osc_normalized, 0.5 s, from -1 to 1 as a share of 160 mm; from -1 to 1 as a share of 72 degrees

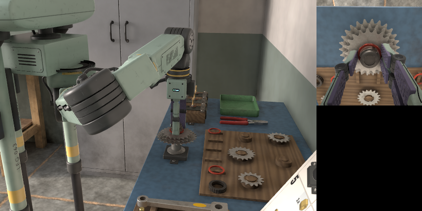R 504 95 89, 0 0 -100, -15 99 0, 40. Base. Camera 733 -738 459, -31 89 -34, 95 32 0

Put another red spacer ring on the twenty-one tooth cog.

[0.000, 0.002, -0.021, 0.000, 0.000, 0.000, 0.41, 0.000, 0.000, 0.000]
